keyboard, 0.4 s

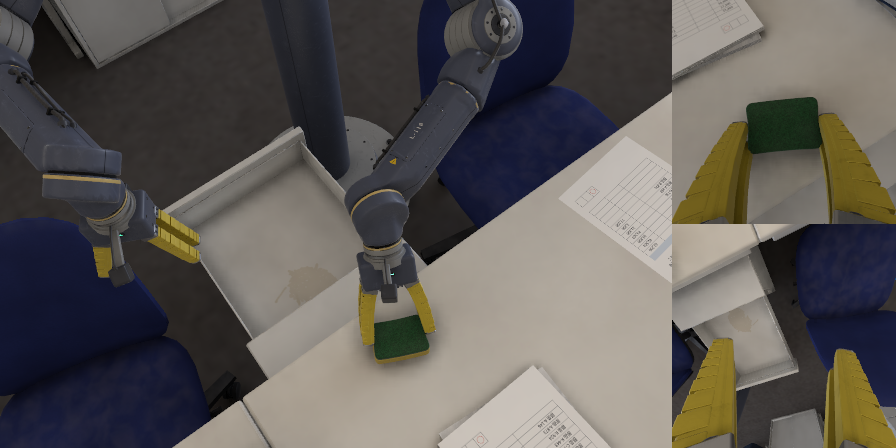R -375 835 425, 0 100 0, -99 0 -13, 110. L 4 1026 358, 10 80 -59, -98 0 -17, 84. Camera 1751, -9 87 49, 99 10 0

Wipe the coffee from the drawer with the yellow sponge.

L> w1 z26
